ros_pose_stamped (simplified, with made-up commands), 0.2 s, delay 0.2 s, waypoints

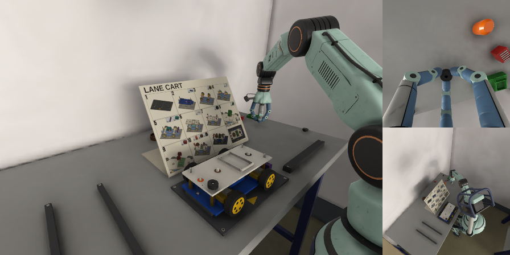R 467 -388 38, 0 0 -100, 56 -83 0, 19, tips 0 -18 146, 16 8 146, -15 9 146. Base. Camera -20 488 360, 71 -60 -37, -64 -77 0
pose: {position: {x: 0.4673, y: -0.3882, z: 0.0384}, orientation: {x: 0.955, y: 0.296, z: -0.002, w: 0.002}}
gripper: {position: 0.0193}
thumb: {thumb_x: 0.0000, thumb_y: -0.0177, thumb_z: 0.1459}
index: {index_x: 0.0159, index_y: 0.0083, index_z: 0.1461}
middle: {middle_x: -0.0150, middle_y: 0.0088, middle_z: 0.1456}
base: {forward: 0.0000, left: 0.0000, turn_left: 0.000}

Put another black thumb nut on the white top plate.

pose: {position: {x: 0.4140, y: -0.2910, z: 0.0677}, orientation: {x: 0.767, y: 0.642, z: -0.002, w: 0.001}}
gripper: {position: 0.0045}
thumb: {thumb_x: 0.0000, thumb_y: -0.0089, thumb_z: 0.1418}
index: {index_x: 0.0026, index_y: 0.0014, index_z: 0.1390}
middle: {middle_x: -0.0035, middle_y: 0.0017, middle_z: 0.1392}
base: {forward: 0.0002, left: -0.0001, turn_left: 0.000}
